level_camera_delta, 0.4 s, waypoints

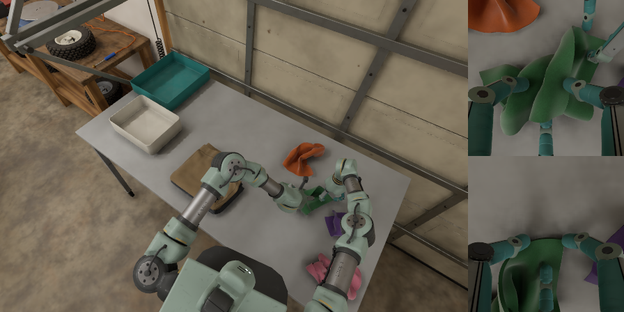R 434 1116 532, 0 100 -1, -2 -1 -100, 48, tips 0 -32 146, 28 16 147, -28 16 147. L 286 1079 505, 38 82 43, 93 -33 -18, 51, tips 0 34 146, 29 -17 146, -29 -17 146. Base. Camera 1959, 0 83 56, 100 0 0

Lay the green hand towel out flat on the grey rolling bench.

R500510500t500500500i500501500m500500500 L500500500500500500501t500500500i500500500m500500500 B500500500
